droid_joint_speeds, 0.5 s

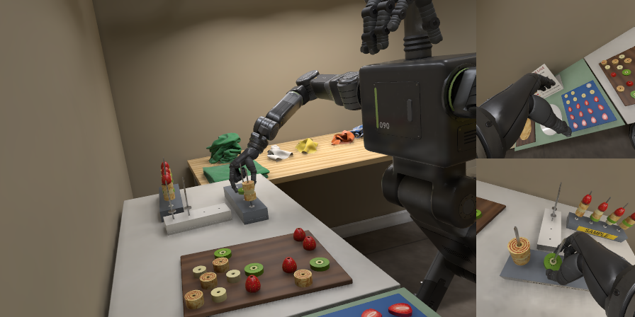R joints 74 101 -97 126 -127 31 -109, 359 -395 82, 13 35 -93, 94 -34 0, 23, tips 15 21 125, 15 74 126, 6 45 62, -10 43 56, -22 42 51. L joints 118 62 -56 104 91 -115 40, 361 327 484, 0 0 -100, -100 1 0, 96, tips 15 12 123, 21 -106 124, 4 -106 125, -13 -107 122, -28 -104 102. Torso joints 336. Base. Camera 785 761 480, -33 -91 -23, -92 37 -13

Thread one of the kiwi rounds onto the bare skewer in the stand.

[0.00, 0.00, 0.00, 0.00, 0.00, 0.00, 0.00, 0.65, 0.000, -0.018, 0.000, 0.000, 0.016, 0.000, 0.000, -0.002, 0.012, 0.000, -0.006, 0.006, 0.001, -0.006, 0.006, 0.00, 0.00, 0.00, 0.00, 0.00, 0.00, 0.00, 0.00, 0.000, 0.000, 0.000, 0.000, 0.000, 0.000, 0.000, 0.000, 0.000, 0.000, 0.000, 0.000, 0.000, 0.000, 0.000, 0.000, 0.000, 0.000, 0.000]
